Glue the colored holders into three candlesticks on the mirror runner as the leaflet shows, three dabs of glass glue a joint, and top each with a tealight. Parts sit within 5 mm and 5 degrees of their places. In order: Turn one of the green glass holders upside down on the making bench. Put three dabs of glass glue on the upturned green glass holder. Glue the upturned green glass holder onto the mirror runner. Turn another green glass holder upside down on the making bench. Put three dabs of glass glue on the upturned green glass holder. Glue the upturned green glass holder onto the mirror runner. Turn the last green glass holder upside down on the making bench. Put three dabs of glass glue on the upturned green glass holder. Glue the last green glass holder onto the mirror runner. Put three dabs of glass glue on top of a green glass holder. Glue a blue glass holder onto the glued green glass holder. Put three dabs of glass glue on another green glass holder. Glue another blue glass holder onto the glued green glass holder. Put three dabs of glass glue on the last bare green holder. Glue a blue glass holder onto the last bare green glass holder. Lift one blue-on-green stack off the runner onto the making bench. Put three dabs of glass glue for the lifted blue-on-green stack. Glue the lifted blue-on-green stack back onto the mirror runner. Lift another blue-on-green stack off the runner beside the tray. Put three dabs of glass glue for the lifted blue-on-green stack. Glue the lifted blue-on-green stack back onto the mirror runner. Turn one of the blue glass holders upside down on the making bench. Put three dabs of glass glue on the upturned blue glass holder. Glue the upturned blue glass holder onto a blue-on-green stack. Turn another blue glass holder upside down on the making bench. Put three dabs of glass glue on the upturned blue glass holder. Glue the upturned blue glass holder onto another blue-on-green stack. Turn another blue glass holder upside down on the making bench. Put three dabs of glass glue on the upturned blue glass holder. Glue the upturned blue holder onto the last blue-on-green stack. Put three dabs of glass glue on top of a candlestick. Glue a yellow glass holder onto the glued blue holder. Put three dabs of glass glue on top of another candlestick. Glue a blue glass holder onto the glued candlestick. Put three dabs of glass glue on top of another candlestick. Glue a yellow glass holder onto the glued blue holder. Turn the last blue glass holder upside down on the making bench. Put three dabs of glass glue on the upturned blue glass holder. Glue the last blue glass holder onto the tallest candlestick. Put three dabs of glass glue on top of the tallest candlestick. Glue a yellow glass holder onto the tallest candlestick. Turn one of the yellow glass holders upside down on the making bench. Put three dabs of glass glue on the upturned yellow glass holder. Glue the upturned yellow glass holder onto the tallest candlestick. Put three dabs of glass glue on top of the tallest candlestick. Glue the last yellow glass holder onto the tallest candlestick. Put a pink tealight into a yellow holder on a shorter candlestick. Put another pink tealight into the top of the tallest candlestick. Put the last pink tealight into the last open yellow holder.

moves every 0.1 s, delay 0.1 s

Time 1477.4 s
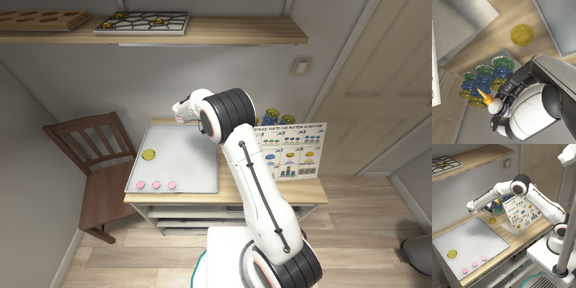C549 R530646428595490531501596528028t522538677i534586679m509589678r486560584l469557576e508560328 E500550

R523493511513510507500
R525493512513510507500
R527493512513509507500
R527492512513508506500
